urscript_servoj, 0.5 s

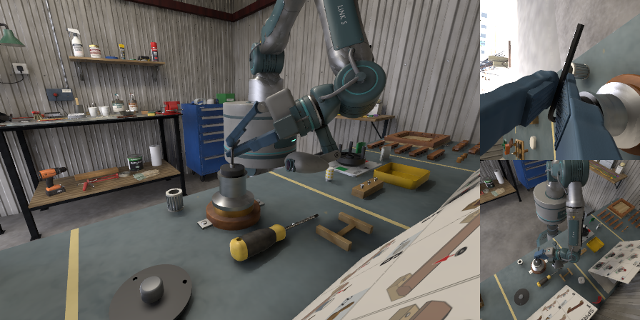R joints 32 59 89 -62 76 61, 373 -459 992, -68 -58 -44, 34 27 -90, 4. Torso joints 305. Base. Camera 709 -718 1103, -73 61 -30, 65 76 -1
servoj([0.5510, 1.0370, 1.5594, -1.0736, 1.3331, 1.0569])
rq_move(243)
set_torso([0.305])
set_base([0.000, 0.000, 0.0000])

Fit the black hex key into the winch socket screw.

servoj([0.5541, 0.9317, 1.8500, -1.4458, 1.1205, 1.1738])
rq_move(255)
set_base([0.000, 0.000, 0.0001])
